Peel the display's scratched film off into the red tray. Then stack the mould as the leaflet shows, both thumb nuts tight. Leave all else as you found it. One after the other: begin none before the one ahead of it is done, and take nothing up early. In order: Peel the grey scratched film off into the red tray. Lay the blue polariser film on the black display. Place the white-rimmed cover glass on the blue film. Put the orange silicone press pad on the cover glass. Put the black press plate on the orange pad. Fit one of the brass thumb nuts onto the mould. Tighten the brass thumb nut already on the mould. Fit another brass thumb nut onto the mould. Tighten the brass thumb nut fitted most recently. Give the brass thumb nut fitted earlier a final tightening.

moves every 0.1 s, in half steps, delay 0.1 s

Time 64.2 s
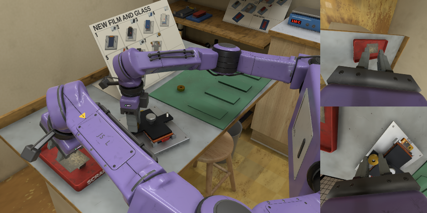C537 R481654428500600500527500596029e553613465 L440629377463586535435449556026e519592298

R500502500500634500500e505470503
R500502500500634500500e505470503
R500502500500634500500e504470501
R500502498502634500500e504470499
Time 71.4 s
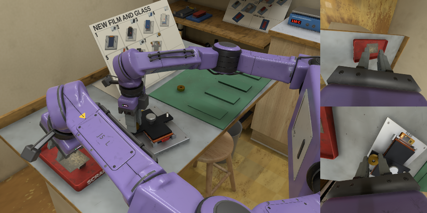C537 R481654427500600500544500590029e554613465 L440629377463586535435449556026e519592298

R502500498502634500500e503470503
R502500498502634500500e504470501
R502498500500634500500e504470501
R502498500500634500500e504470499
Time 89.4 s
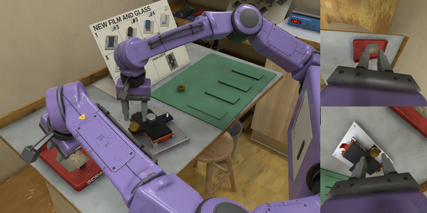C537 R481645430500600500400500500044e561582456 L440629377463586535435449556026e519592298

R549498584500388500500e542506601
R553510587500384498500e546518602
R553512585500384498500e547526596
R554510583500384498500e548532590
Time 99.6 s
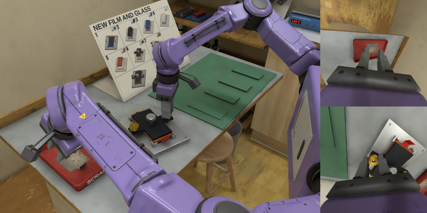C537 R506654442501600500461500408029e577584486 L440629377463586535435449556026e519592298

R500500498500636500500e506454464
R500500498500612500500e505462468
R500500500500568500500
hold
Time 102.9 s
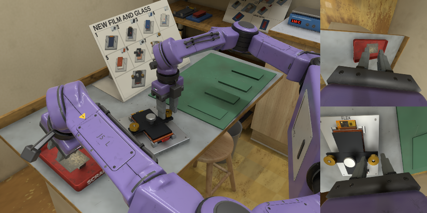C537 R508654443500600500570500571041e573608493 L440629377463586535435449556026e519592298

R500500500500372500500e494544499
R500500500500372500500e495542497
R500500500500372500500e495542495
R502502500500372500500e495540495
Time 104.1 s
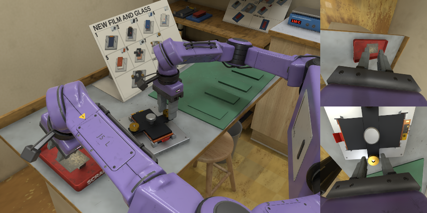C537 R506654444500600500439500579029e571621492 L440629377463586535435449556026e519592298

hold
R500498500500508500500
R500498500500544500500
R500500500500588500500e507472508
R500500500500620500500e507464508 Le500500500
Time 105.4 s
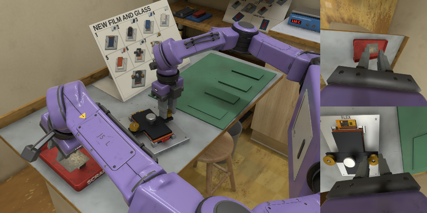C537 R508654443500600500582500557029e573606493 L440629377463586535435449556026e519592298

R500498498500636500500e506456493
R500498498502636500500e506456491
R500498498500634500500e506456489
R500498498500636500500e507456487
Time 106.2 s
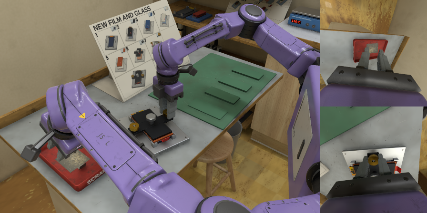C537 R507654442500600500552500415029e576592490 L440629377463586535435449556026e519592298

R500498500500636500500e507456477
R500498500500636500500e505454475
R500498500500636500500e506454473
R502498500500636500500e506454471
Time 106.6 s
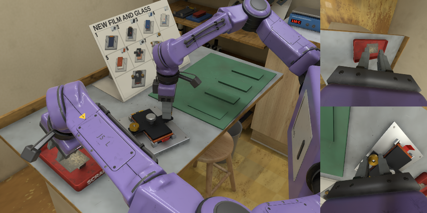C537 R506654442500600500475500403029e577584487 L440629377463586535435449556026e519592298

R502498500500636500500e507454467
R502498500500634498500e506454462
R502498498500634500500e505454458
R502498498500636500500e506456454
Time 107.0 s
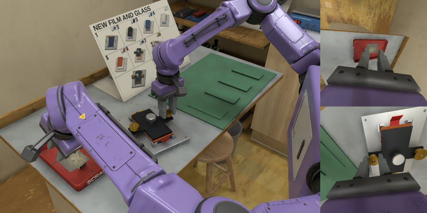C537 R506654443500600500412500452029e578576481 L440629377463586535435449556026e519592298

R500498498500628500500e504458454
R500498500500590498500e503472466
R500498500500548500500e500484482
Re501496494
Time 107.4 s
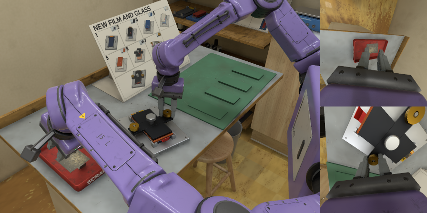C537 R506654443500600499403500523029e579569474 L440629377463586535435449556026e519592298

hold
hold
hold
hold
hold
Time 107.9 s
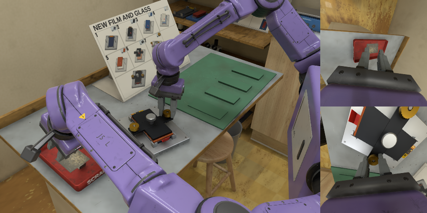C537 R506654443500600499405500530029e579569473 L440629377463586535435449556026e519592298

R500496500
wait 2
R500496498500500500515
R500496498500500500512
hold
R502500500
R502500500500474498500
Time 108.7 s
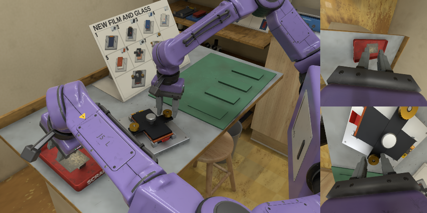C537 R506654443500600499405500530041e579568473 L440629377463586535435449556026e519592298

R500500502500432500500e497522526
R500500500500392500500e494536540
R500500500500372500500e492544545
R500502500500366500500e493546543
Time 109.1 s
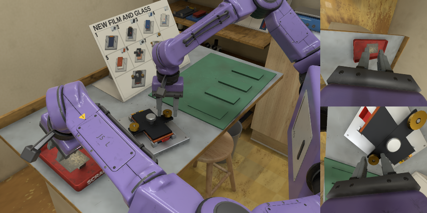C537 R506654443500600500400500499041e579571476 L440629377463586535435449556026e519592298

R500502500500366500500e494546540
R500500500500364500500e492548535
R500500502500364500500e493546533
R500500502500364500500e494546529
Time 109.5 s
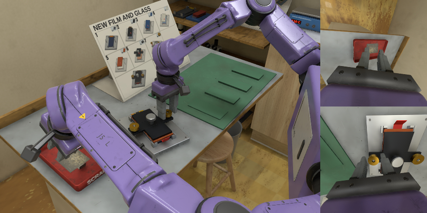C537 R506654442500600500432500427041e577579483 L440629377463586535435449556026e519592298

R500500502500364500500e493546525
R500500500500364500500e493546523
R500500500500366500500e492546519
R500500498500366500500e492544517
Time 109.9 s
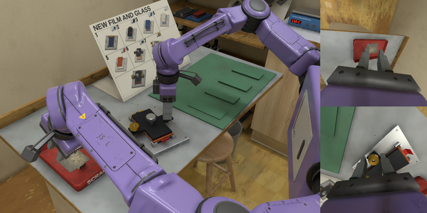C537 R506654442500600500507500400041e576587488 L440629377463586535435449556026e519592298

R500500500500364500500e493544515
R500500500500364500500e493542515
R502500500500364500500e493542513
R502500500500364500500e494542511
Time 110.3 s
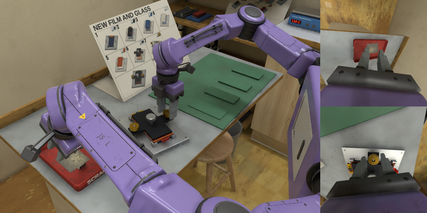C537 R507654442500600500577500436041e575595491 L440629377463586535435449556026e519592298

R502502500500364500500e494544509
R500502500500364500500e492544507
R500500498500364500500e493542505
R500500500500364500500e493542503
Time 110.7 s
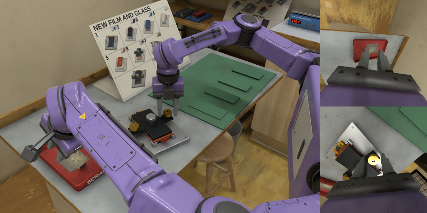C537 R508654442500600500599500513041e574602493 L440629377463586535435449556026e519592298

R500500500500364500500e494542501
R500500500500364500500e494542501
R500498500500364500500e492542498
R500498500500366502500e494542499
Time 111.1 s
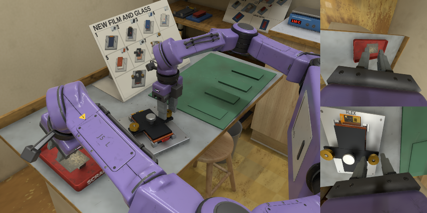C537 R508654443500600500559500581041e573610493 L440629377463586535435449556026e519592298

R500500500500366500500e493544496
R500500500500388500500e495536497
R500502500500432500500
hold
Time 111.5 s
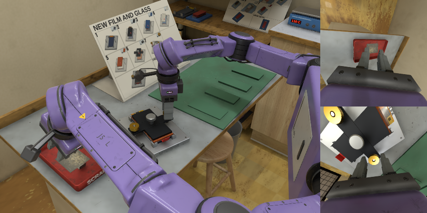C537 R507654444500600500485500599041e571617493 L440629377463586535435449556026e519592298

R502500500500492500500
hold
hold
R500500500500502500476
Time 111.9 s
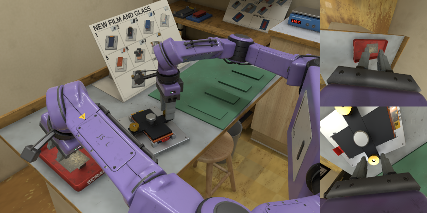C537 R507654444500600500472500596041e571618493 L440629377463586535435449556026e519593298

hold
hold
R500500500500500500500
R500500500500524500500
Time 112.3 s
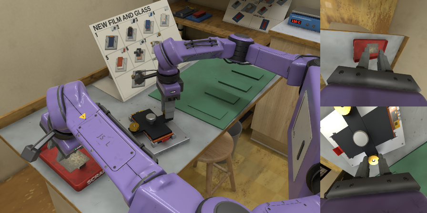C537 R507654444500600500473500596028e571618493 L440629377463586535435449556026e519593298

R500500500500566500500
R500500500500604500500e503468503
R500500500500624500500e505464503
R500500500500630500500e507462504
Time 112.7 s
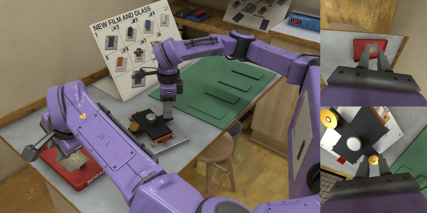C537 R507654444500600500513500599028e572615493 L440629377463586535435449556026e519592298

R500500500500632500500e508458502
R500500500500634500500e506458499
R500500500500634500500e507458497
R500500500500632500500e507458497
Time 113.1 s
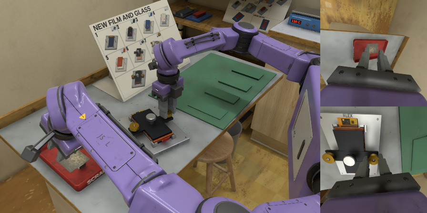C537 R508654443500600500580500561028e573608493 L440629377463586535435449556026e519592298

R500500500500632500500e507458495
R500500502500632500500e506458493
R500500502500634500500e506460491
R502500500500634500500e506458491
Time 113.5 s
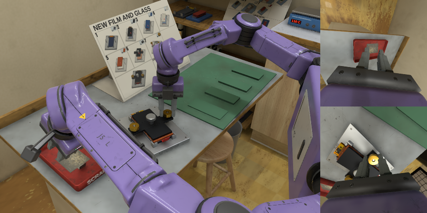C537 R508654442500600500599500486028e574601493 L440629377463586535435449556026e519592298

R502500500500634500500e506458489
R502500500500632500500e505458487
R502502500500632498500e505458485
R502502500500632498500e506458483
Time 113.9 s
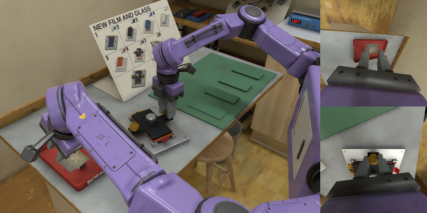C537 R507654441500600500559500419028e576593491 L440629377463586535435449556026e519592298

R502502500500632498500e504456480
R502502500500632498500e505456478
R502502500500634498500e505456475
R502502500500634500500e506456473
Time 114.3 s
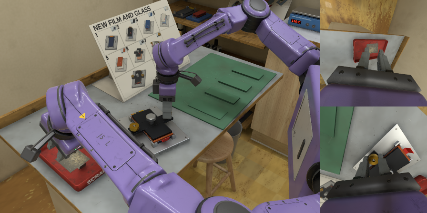C537 R506654442500600500484500401028e576586488 L440629377463586535435449556026e519592298

R502502500500632500500e506458471
R502502500500632500500e505456468
R502502500500632500500e506456464
R502502498500634500500e504456460
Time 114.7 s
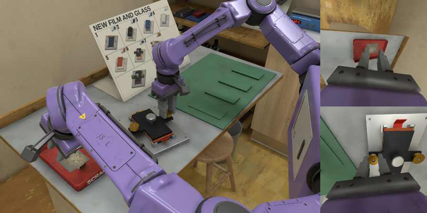C537 R506654442500600500418500443028e578578483 L440629377463586535435449556026e519592298

R500502498500632500500e505456456
R500500498500608500500e504464462
R500500498500566500500
hold
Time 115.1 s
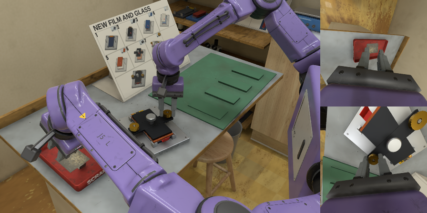C537 R506654443500600499401500511028e579571476 L440629377463586535435449556026e519592298

R500500498500508500500
hold
hold
R500500498500500500515
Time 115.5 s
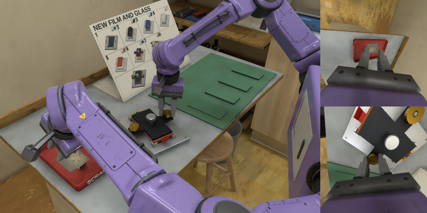C537 R506654443500600499402500518028e579570475 L440629377463586535435449556026e519592298

R500500498500500500513
hold
hold
R500500502500492500500
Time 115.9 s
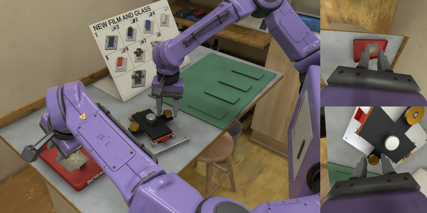C537 R506654443500600499402500518041e579570475 L440629377463586535435449556026e519592298

R500500502500456500500
R500502500500412500500e495530532
R500502500500382500500e493542541
R500500500500370500500e493548541
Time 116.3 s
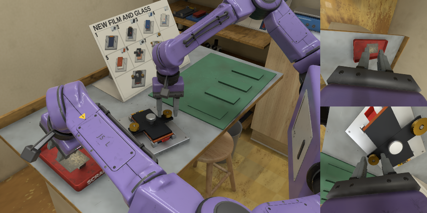C537 R506654443500600500401500487041e579572477 L440629377463586535435449556026e519592298

R500500502500368500500e494546538
R500500500500368500500e493546533
R500500500500366500500e491546531
R500500500500366500500e492546529
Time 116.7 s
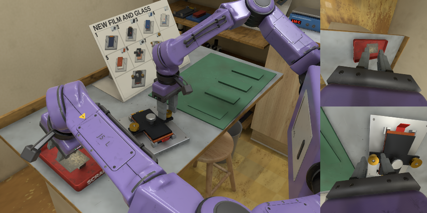C537 R506654442501600500440500420041e577580484 L440629377463586535435449556026e519592298

R500500502500366500500e493546525
R500500502500368500500e493544521
R500500502500368500500e494544519
R500500500500368500500e494544517
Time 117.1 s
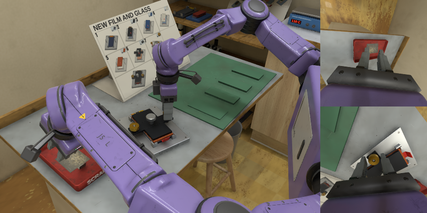C537 R506654442500600500515500401041e576588488 L440629377463586535435449556026e519592298

R502500500500366500500e493544515
R502502500500366500500e493542515
R502500500500366500500e493542513
R500500500500368500500e494540511
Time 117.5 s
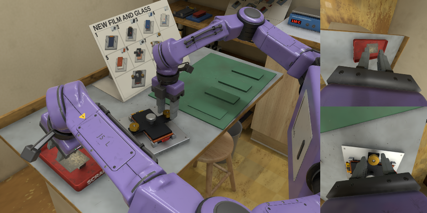C537 R508654442500600500582500442041e575595491 L440629377463586535435449556026e519592298

R500500500500368500500e494542507
R500500500500366500500e494542507
R500500498500366500500e493542505
R500500498500366500500e495540505
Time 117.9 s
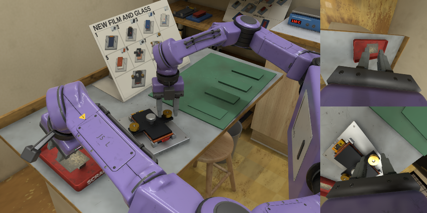C537 R508654443500600500598500518041e574602493 L440629377463586535435449556026e519592298

R500500500500366500500e495542503
R500500500500366500500e494542501
R500500500500368500500e492542498
R500500500500368500500e494542499
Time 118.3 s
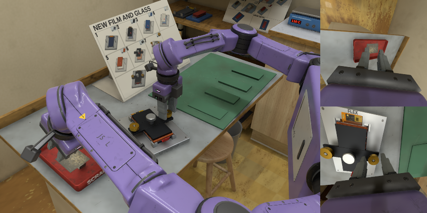C537 R508654444500600500555500584041e573609493 L440629377463586535435449556026e519592298

R500500500500366500500e493542496
R500500500500374500500e493540494
R500502500500412500500
R500502500500454500500
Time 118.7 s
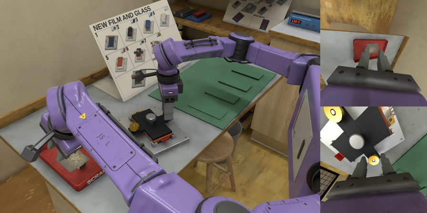C537 R507654444500600500481500598041e572617493 L440629377463586535435449556026e519592298

hold
hold
hold
R500498500500500500476
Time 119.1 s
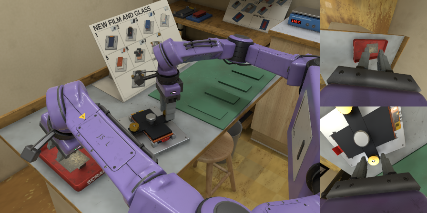C537 R507654444500600500469500595041e571619492 L440629377463586535435449556026e519592298

hold
hold
hold
R500500500500508500500
R500500500500544500500
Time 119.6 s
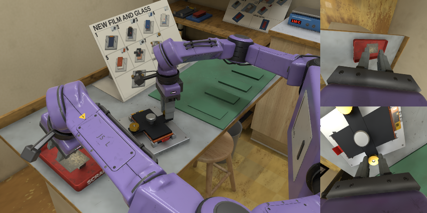C537 R507654444500600500469500595028e571618492 L440629377463586535435449556026e519592298

R500500500500586500500e507472506
R500500500500618500500e507466506
R500500500500630500500e509462506
R500500500500632500500e509458504
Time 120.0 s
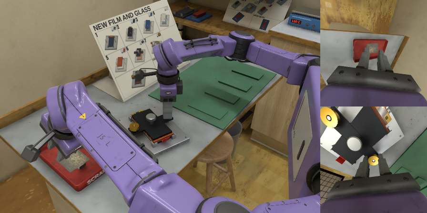C537 R507654444500600500509500600028e572615493 L440629377463586535435449556026e519592298

R500500500500632500500e508458502
R500500500500632500500e508458500
R500500500500634500500e507458497
R500500500500634500500e507458497
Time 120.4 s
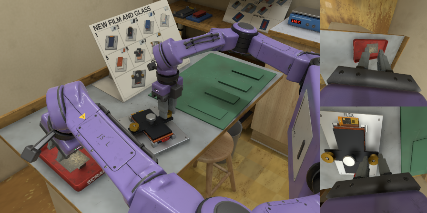C537 R508654443500600500577500563028e573607493 L440629377463586535435449556026e519592298

R500500500500634500500e507460495
R500500500502632500500e506458493
R500500500502632500500e506458491
R498500500502632500500e504458489
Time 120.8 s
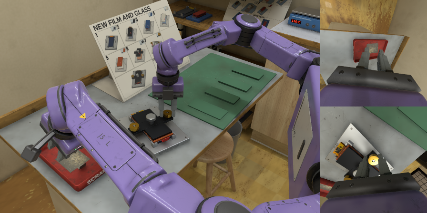C537 R508654442500600500599500488028e574600493 L440629377463586535435449556026e519592298

R498500500500634500500e505458487
R498500500500634500500e505458485
R498500500500632500500e505456485
R500500498500632500500e506456483
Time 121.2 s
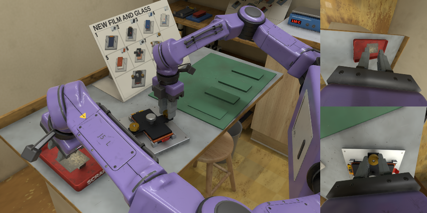C537 R507654442500600500561500421028e575593491 L440629377463586535435449556026e519592298

R500500498500632500500e506456481
R500500500500634500500e507456477
R500500500500634500500e507458475
R500500500500634500500e506456473
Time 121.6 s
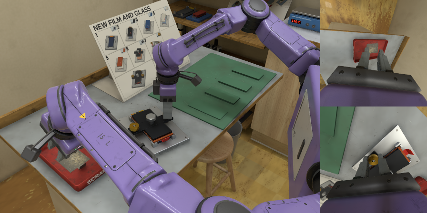C537 R506654442500600500486500401028e577585487 L440629377463586535435449556026e519592298

R500500500500632500500e504456470
R500500500500632500500e505454466
R500500500500632500500e506456462
R500500500500632498500e504456460
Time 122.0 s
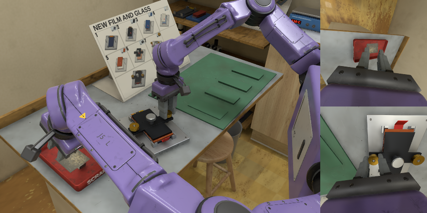C537 R506654442500600499420500440028e578578483 L440629377463586535435449556026e519592298

R500500500500626498500e505460458
R502500500500590498500e502470470
Re502486482
hold
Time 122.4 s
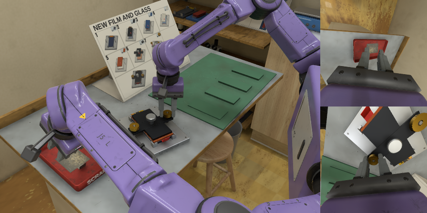C537 R506654443500600499400500509028e579571476 L440629377463586535435449556026e519592298

hold
hold
hold
R502500500500500500515
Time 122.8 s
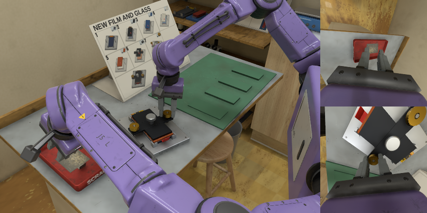C537 R506654443500600499401500515028e579570475 L440629377463586535435449556026e519592298

R502500500500500500513
hold
hold
R498500500500476498500
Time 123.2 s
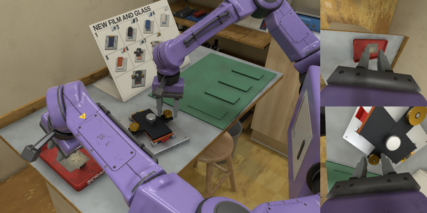C537 R506654443500600499401500515041e579570475 L440629377463586535435449556026e519592298

R498500500500434498500e493522523
R500500502500396500500e494536536
R500500502500376500500e495542542
R500500500500370500500e496546540
